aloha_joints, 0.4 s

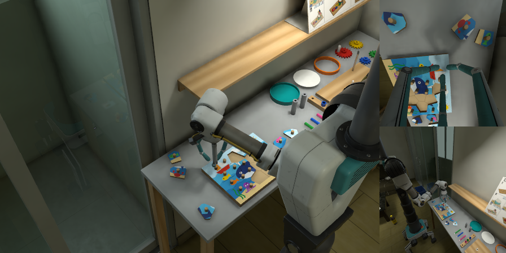R joints 12 -1 -22 94 1 -105 57, 485 -126 55, 2 -4 -100, 82 -57 4, 22, tips 0 -17 199, 15 9 199, -16 9 200. Torso joints 519. Base. Camera -224 515 1262, 54 -41 -73, -64 -77 -4
[0.204, -0.020, -0.377, 1.649, 0.010, -1.838, 0.987, 0.13, 0.000, -0.017, 0.199, 0.015, 0.009, 0.199, -0.016, 0.009, 0.200, 0.519, 0.000, 0.000, 0.000]

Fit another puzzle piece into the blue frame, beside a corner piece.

[0.472, -0.039, -0.548, 1.305, 0.158, -1.725, 0.686, 0.13, 0.000, -0.017, 0.199, 0.016, 0.010, 0.199, -0.016, 0.009, 0.199, 0.519, 0.000, 0.000, 0.000]
